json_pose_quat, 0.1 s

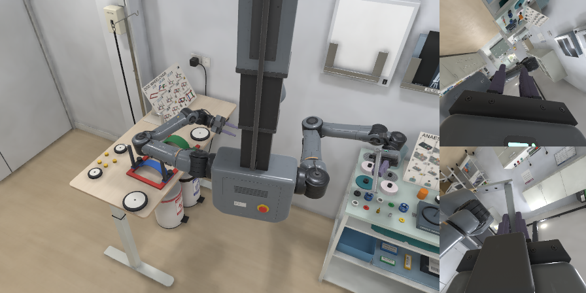R 113 -486 1276, -90 42 -13, -44 -82 36, 15. L 414 161 1139, -13 -97 -20, 65 -23 72, 31. Base. Camera -935 -85 2228, 73 18 -66, 23 -97 -1
{"right": {"position": [0.113, -0.486, 1.276], "rotation": [0.022, -0.691, 0.298, 0.658], "gripper": 0.015}, "left": {"position": [0.414, 0.161, 1.139], "rotation": [0.574, 0.738, 0.233, -0.267], "gripper": 0.031}, "base": [0.000, 0.000, 0.000]}

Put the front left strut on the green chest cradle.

{"right": {"rotation": [0.023, -0.691, 0.298, 0.659], "gripper": 0.000}, "left": {"position": [0.414, 0.162, 1.139], "rotation": [0.574, 0.738, 0.234, -0.267]}, "base": [0.000, 0.007, 0.064]}
